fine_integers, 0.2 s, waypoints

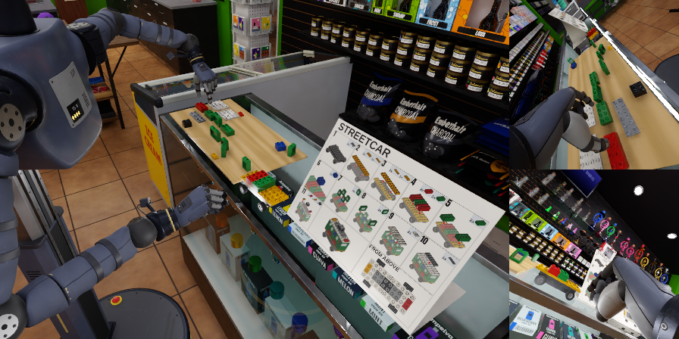R 452 -50 74, 78 37 -50, 45 21 87, 0, tips 21 44 80, 18 47 124, 6 43 74, -10 40 66, -22 39 60. L 337 611 87, 1 -1 -100, -60 80 -1, 49, tips 15 -3 124, 15 -90 126, 6 -43 74, -10 -40 65, -22 -39 60. Base. Camera 511 -748 674, 2 82 -58, 100 -3 0
45200,-5024,7373,12553,19704,11421,0,2090,4385,8028,1772,4737,12444,573,4320,7447,-1015,4005,6592,-2237,3905,5984,33747,61099,8686,-9945,29761,-127,4868,1514,-300,12445,1519,-9014,12580,612,-4323,7409,-975,-3965,6548,-2152,-3927,5977,0,0,0

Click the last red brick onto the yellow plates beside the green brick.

45221,-5054,7366,12556,19703,11423,0,2113,4466,7988,1680,4830,12507,572,4321,7439,-1023,4014,6562,-2231,3907,5976,32422,64368,8364,-8784,30183,44,4875,1513,-329,12447,1517,-9009,12582,614,-4328,7372,-975,-3964,6552,-2136,-3937,5981,7,-1,-4
